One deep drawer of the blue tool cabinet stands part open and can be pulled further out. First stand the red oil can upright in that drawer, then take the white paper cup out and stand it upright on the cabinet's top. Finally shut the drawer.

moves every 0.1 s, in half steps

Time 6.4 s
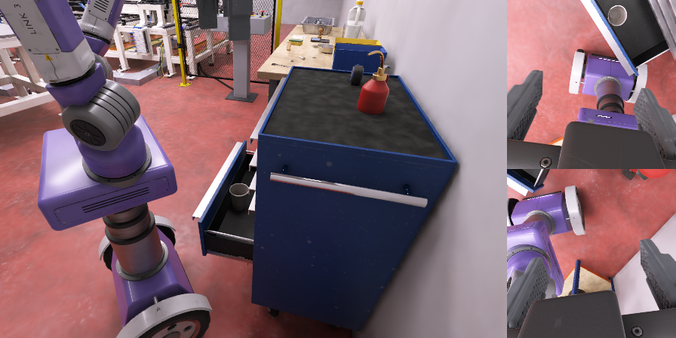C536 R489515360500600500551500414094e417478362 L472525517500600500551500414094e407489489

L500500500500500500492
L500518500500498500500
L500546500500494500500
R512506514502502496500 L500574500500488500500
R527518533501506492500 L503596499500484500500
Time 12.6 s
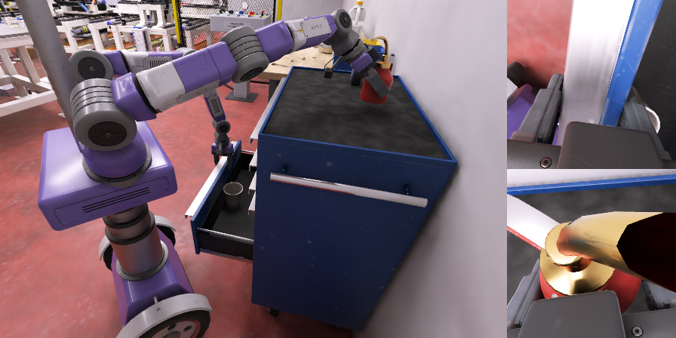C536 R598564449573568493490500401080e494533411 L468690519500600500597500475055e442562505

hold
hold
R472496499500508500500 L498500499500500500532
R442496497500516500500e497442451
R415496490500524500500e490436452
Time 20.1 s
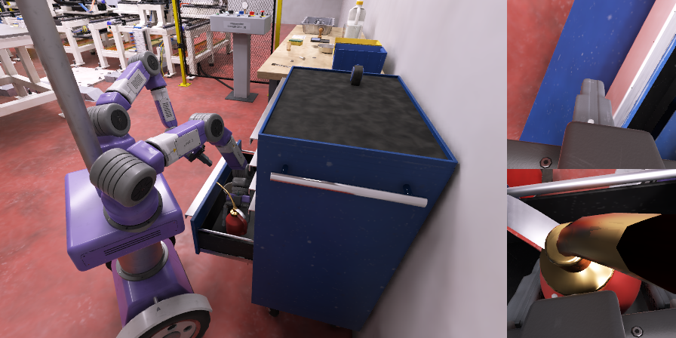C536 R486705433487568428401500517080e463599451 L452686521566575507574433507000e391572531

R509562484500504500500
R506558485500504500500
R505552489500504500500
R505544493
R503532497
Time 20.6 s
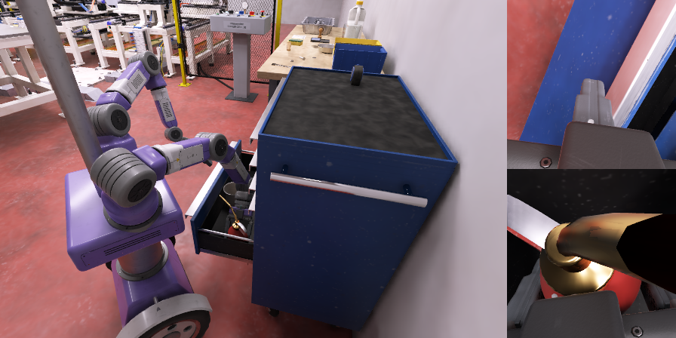C536 R488720430485568428402500520080e466616447 L452686521566575507574433507000e391572531

R500516500
hold
hold
R500498500500500500500
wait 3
R500500500500500500514
hold
hold
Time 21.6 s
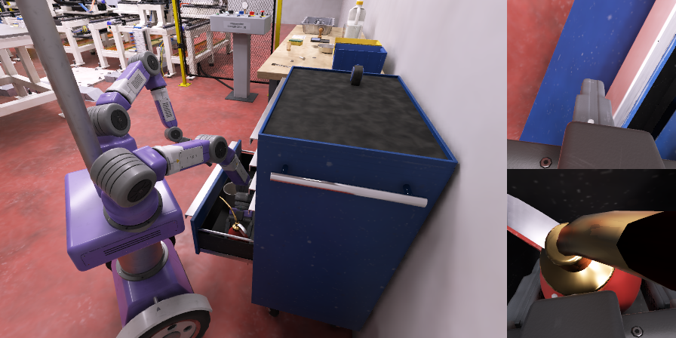C536 R488721430485568428402500520084e466617446 L452686521566575507574433507000e391572531

hold
R501500503
R503486514
R504466530502500501500
R506448546
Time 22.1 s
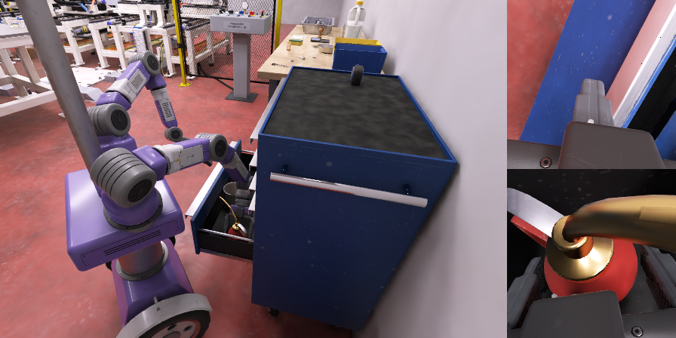C536 R488717433485568428402500520094e465615447 L452686521566575507574433507000e391572531

R507438555503502499460
R503438569509502499460
R498442582515504500460
R494446591522506499500
R493448597527506498460
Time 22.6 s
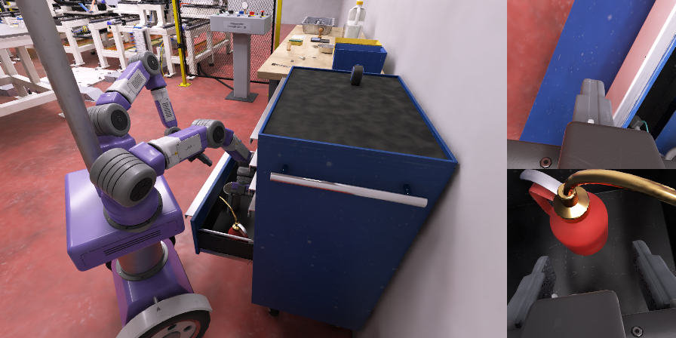C536 R489701453484576437403498523072e464603450 L452686521566575507574433507000e391572531

R492450599530506500463
R494452595530506500500
R500454591529506499500
R505454589529506499500
R511456585529506499500
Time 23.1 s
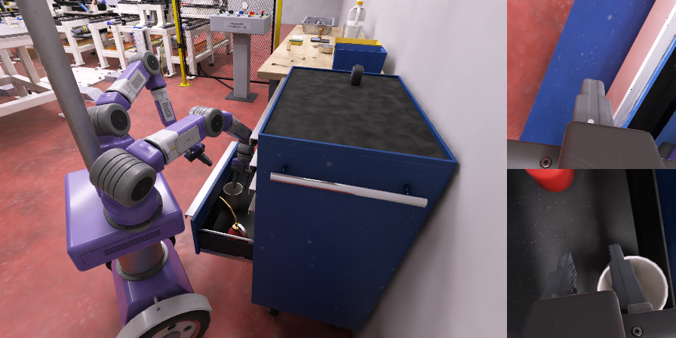C536 R488688479482590461404492527035e463593450 L452686521566575507574433507000e391572531

R514460580529506499500
R514468565524506499500
R512474549520504500500
R508486527512502498500
R502496510
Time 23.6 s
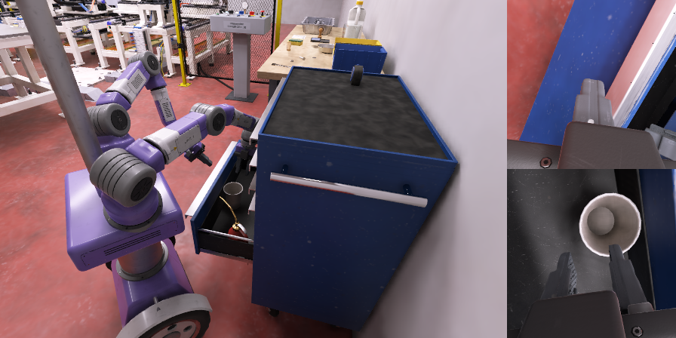C536 R491680494482596480405488529035e465591449 L452686521566575507574433507000e391572531

R499500502
hold
R500502500
R497520497
R497542492
R497560488
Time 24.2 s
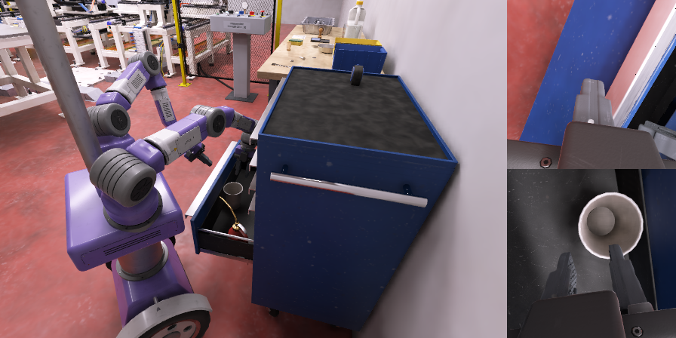C536 R491684494482596480405488529035e465594449 L452686521566575507574433507000e391572531

R497570488
R497572488
R497568488
R498554490
R499542493
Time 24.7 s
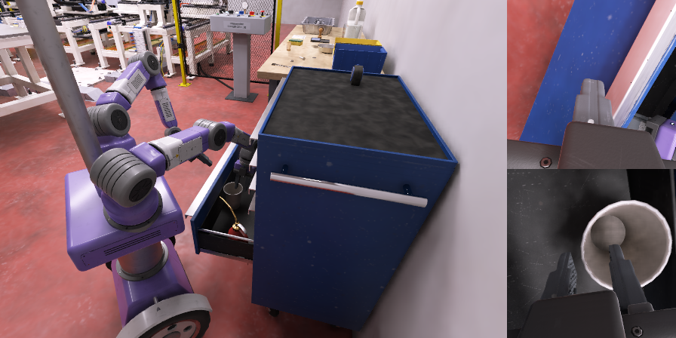C536 R490702490482596480405488529035e465606449 L452686521566575507574433507000e391572531

R500532496
R498526495
R499516497
hold
hold
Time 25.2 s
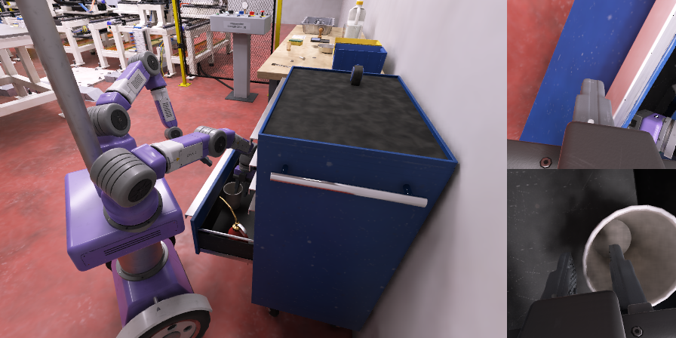C536 R490708490482596480405488529035e465611448 L452686521566575507574433507000e391572531

R500498500500500500472
hold
R500500500
hold
hold
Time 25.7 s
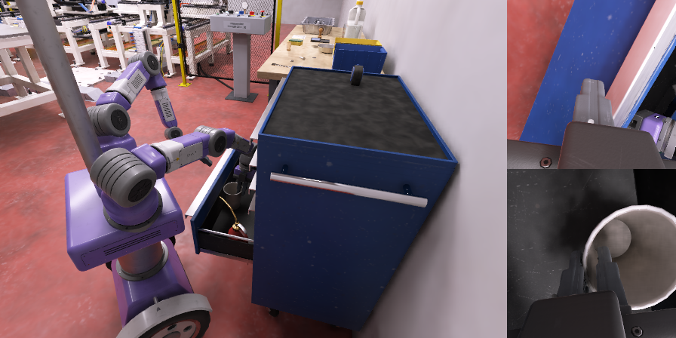C536 R490708490482596480405488529007e465611448 L452686521566575507574433507000e391572531

hold
hold
R508484497
R515466496
R517458496
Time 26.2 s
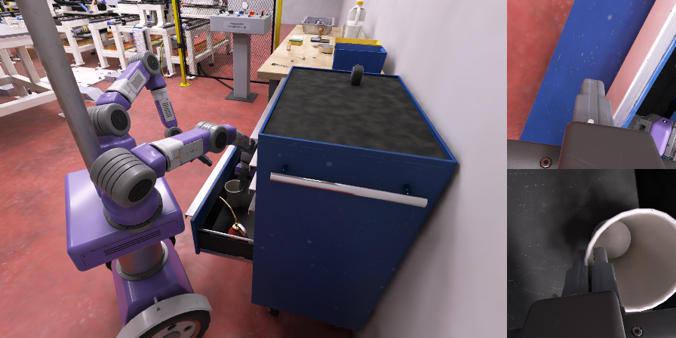C536 R492703489482596480405488529007e466607448 L452686521566575507574433507000e391572531

R513464495
R508476497
hold
R500500500
hold
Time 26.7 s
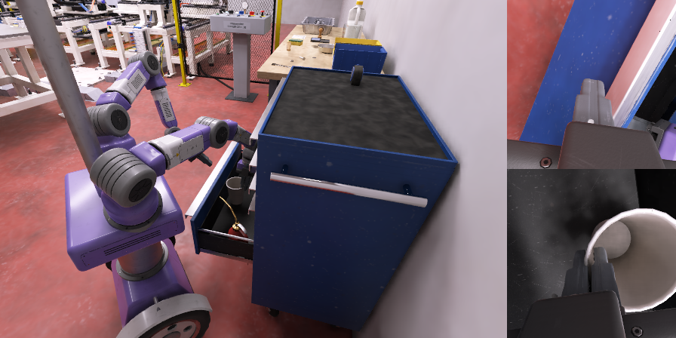C536 R493699488482596480405488529007e467602448 L452686521566575507574433507000e391572531

R501498498
R499480497500492500500
R497454497500484500500
R496434494500478500500
R497424492500474500500
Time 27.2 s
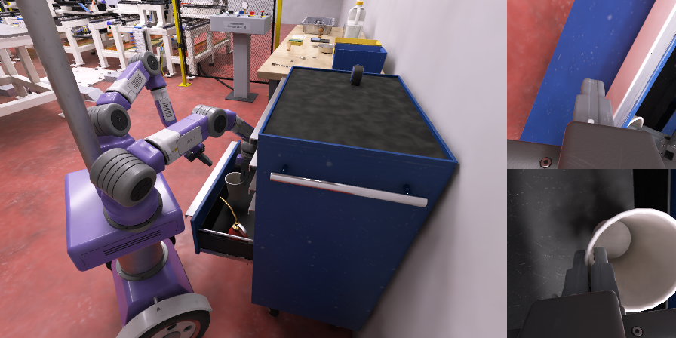C536 R493688487485596478402488516007e466593449 L452686521566575507574433507000e391572531

R497418492499472502500
R497412492499470502500
R495406491500466500500
R494400489498464499500e485418478
R497396488498464499500e487422475
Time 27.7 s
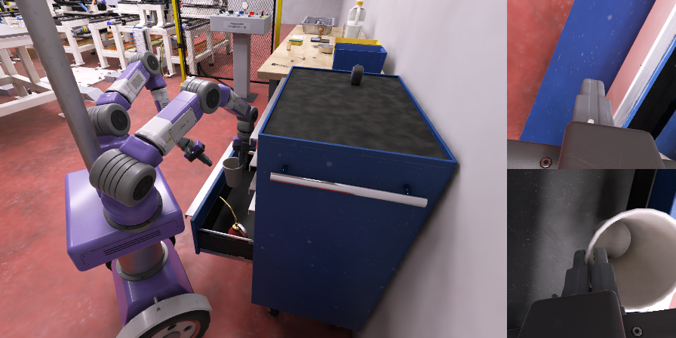C536 R491663485492596475402488485007e462570446 L452686521566574507574433507000e391572531

R500392485499464502500
R499392482499462502500
R502394479498462499500
R506394476498462499500
R507394473500462500500
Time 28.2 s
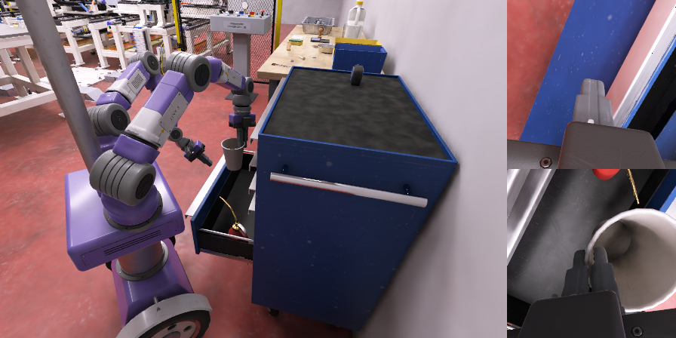C536 R492633479502596474413488451007e457550436 L452686521566574507574433507000e391572531

R511394470499462502500
R512396468497462501500
R514396467498462499500
R514396467500462500500
R513396464500462500500
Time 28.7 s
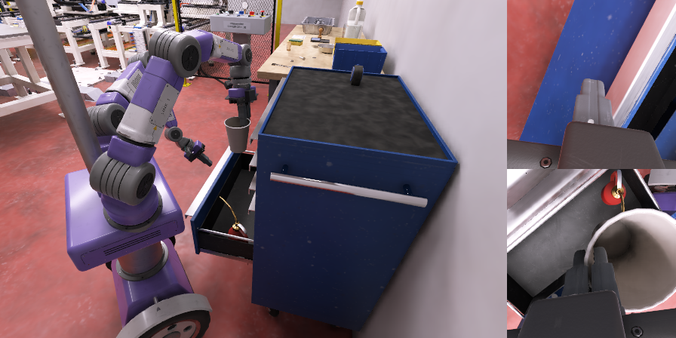C536 R496605470511596476437488424007e454535421 L452686521566574507574433507000e391572531

R512398466500462500500
R512400466498464499500
R514400467498464499500
R513402469500464500500
R513404469500464500500
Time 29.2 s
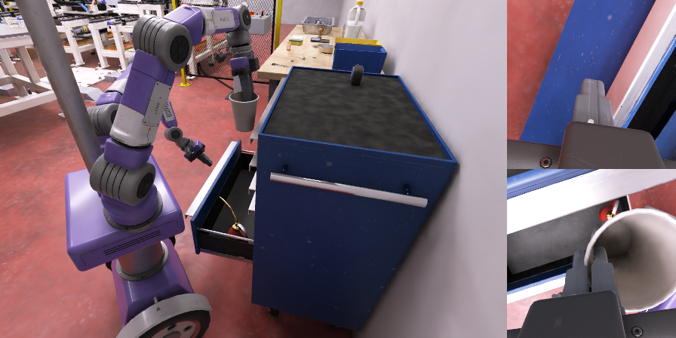C536 R499577461519596482467489406007e452527408 L452686521566574507574433507000e391572531

R516406468497464501500
R517408466497464501500
R524418465500464500500
R534430460500464500500
R547444457500462500500
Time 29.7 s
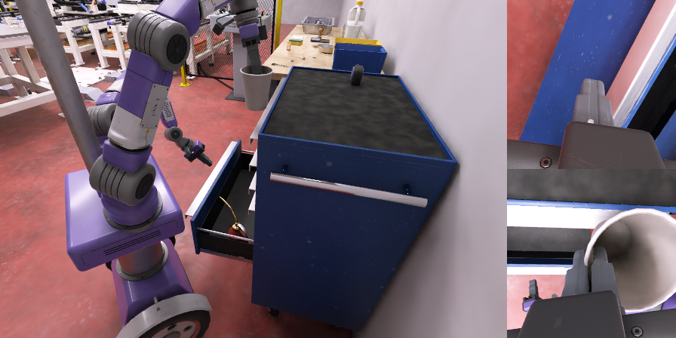C536 R506555451524597489501488401007e452525401 L452686521566575507574433507000e391572531

R556458455498462499500
R567476450498462499500
R577490448500462500500
R582500446500462500500
R582506446501464498500
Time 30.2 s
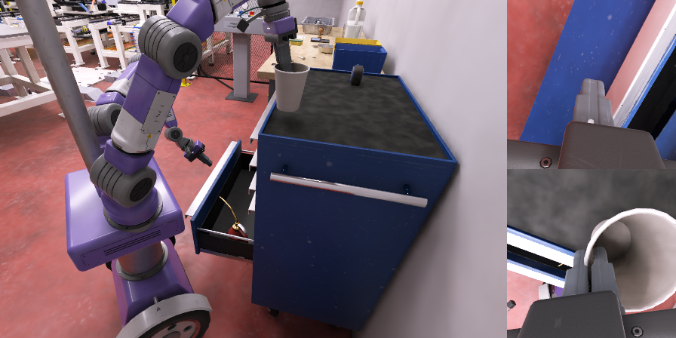C536 R526551437526596498536488407007e459527395 L452686521566575507574433507000e391572531

R564520458501472498500
R541538474500482500500
R520540489498490499500
R506532496
R498518499
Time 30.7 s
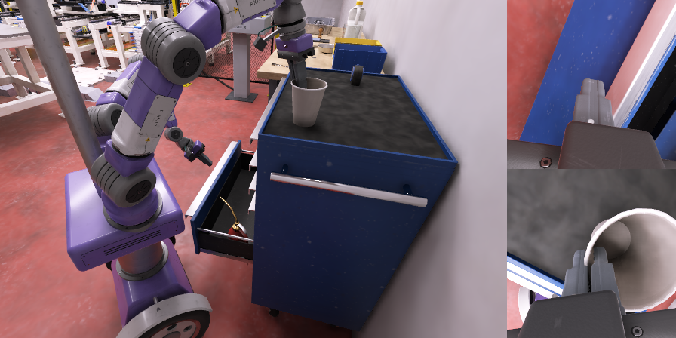C536 R534559432527596501547488412007e462527389 L452686521566575507574433507000e391572531

hold
hold
R502502501500502500529
hold
hold
hold
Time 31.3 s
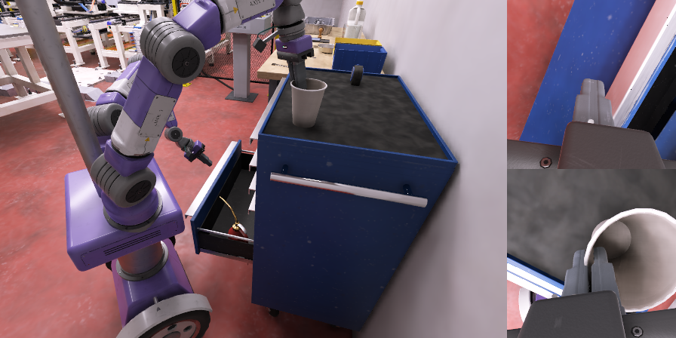C536 R534559432527596500546488412010e462527389 L452686521566575507574433507000e391572531

hold
hold
R498498499
R494478498 L512500497
R486452496 L527500494
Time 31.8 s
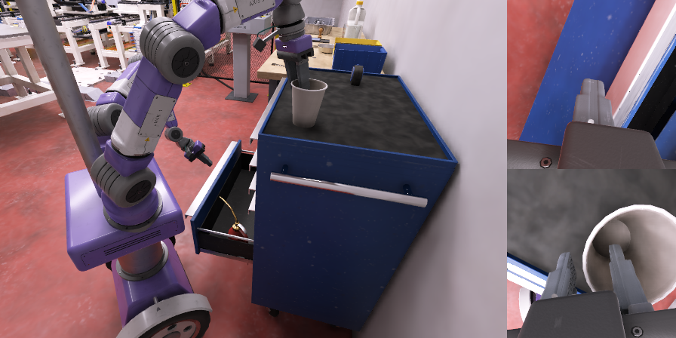C536 R533558432527596501546488412036e462527389 L453686521566575507574433507000e392572531

R471436496 L534500493500502500500
R455430498 L536500492
R434440507 L539498491
R422460515500500500540 L544500488
R429476513500500500540 L566500483499502497500
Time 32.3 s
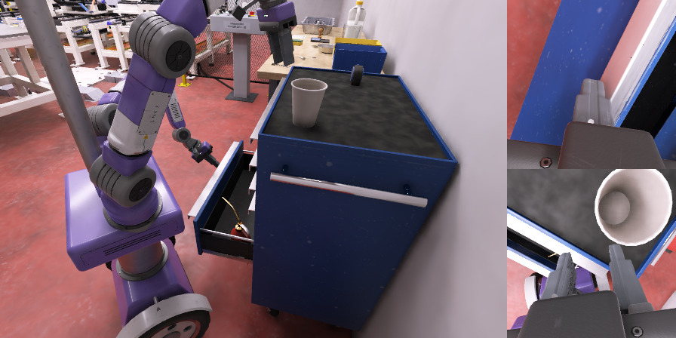C536 R519542433527596501546488412036e456524389 L463686518566575507574434507000e400573529

R448486510499500502540 L581498478
R473494508499500502540 L591498476
R492500503500500500540 L591498476
R500500500500500500529 L591498476
L591498476
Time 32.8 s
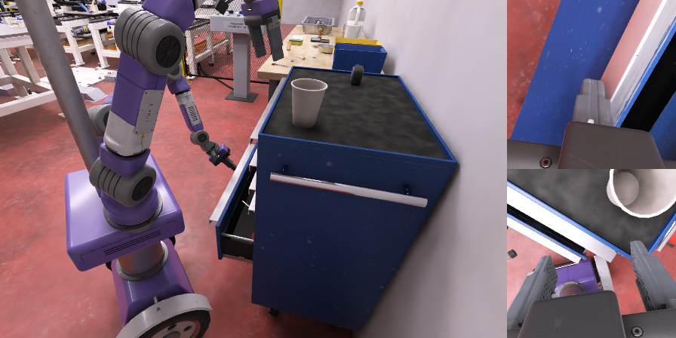C536 R511540434527596501546488412077e453523387 L485687513566575506574433507000e417575522

L592498474
L591498476
L582498476
L570498480
L557498483
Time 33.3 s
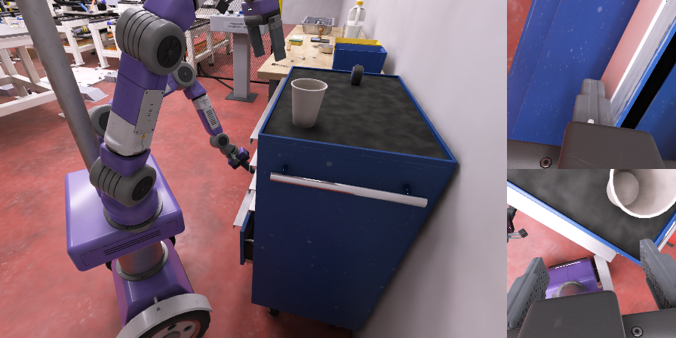C536 R512540435527596501546488412094e453523387 L507687507566575506574433507000e432578513

L548498486
L540498489
L533498488
L528498490
L523498492
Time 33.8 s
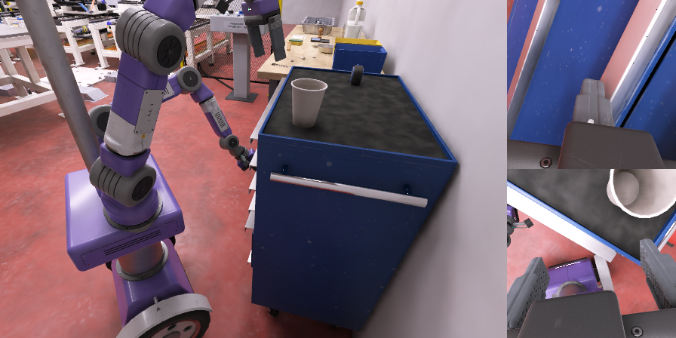C536 R512540435527596501546488412094e453523387 L517686504567574506574433507000e438579507

L518498494
L514500497
L510500498
hold
hold
hold
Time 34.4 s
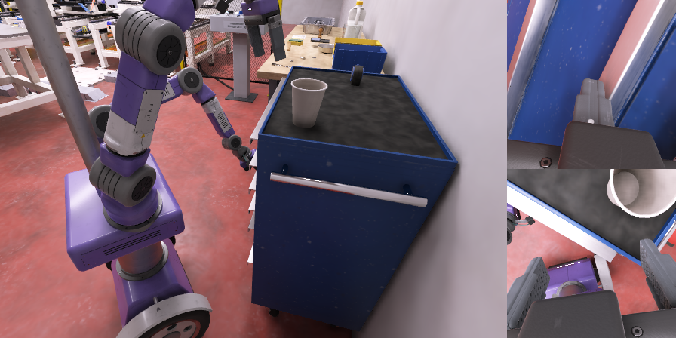C536 R512540435527596501546488412094e453523387 L519686503566574506574433507000e439580506

L488500503
L468498508501500498540
L444490515500500500540
L434480517500500500540
L434474517500500500540
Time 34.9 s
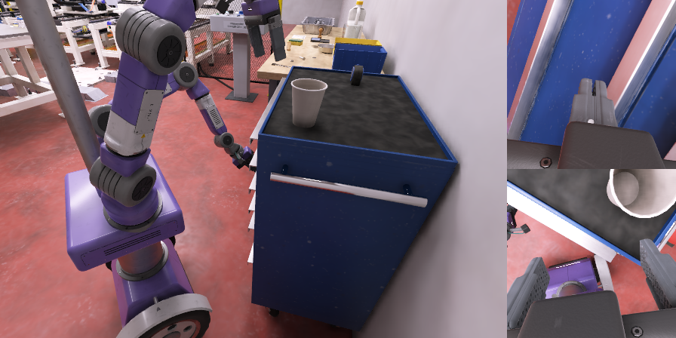C536 R512540435527596501546488412094e453523387 L509684506567574506574433506009e433576512

L441474516500500500540
L456478512500500500540
L471486507500500500540
L485494504500500500540e494488499
L497498503500500500527e502494496
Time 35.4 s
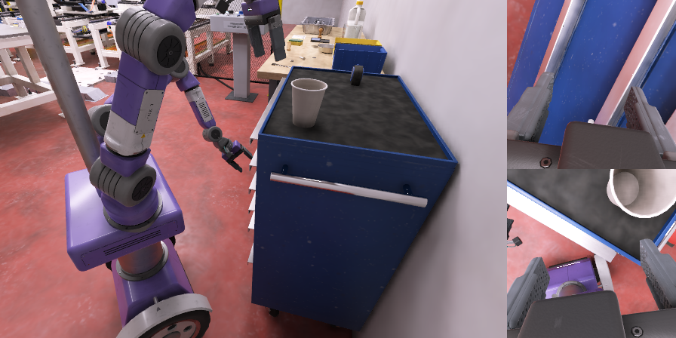C536 R512540435527596501546488412094e453523387 L498679509567574506574433506081e425569515

hold
hold
hold
hold
hold
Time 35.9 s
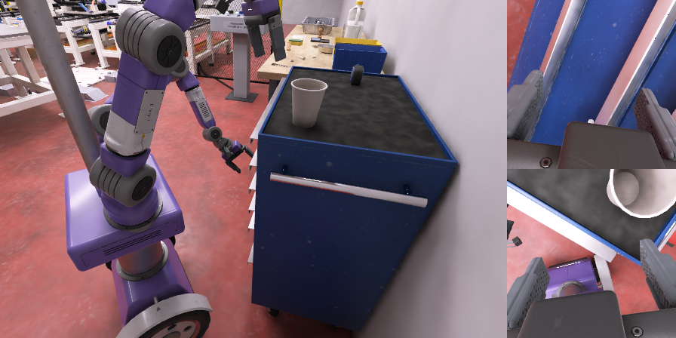C536 R512540435527596501546488412094e453523387 L498679509567574506574433506094e425569515

hold
hold
hold
hold
hold
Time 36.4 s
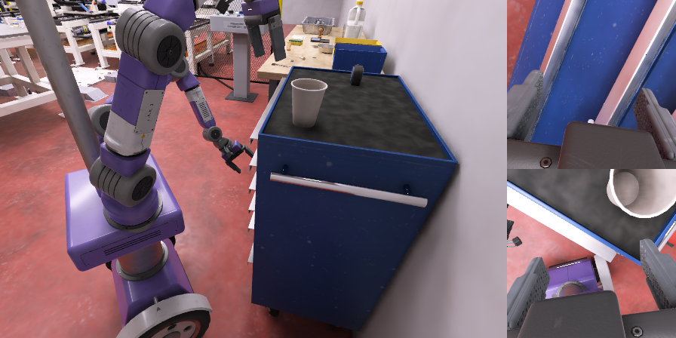C536 R512540435527596501546488412094e453523387 L498679509567574506574433506094e425569515

done
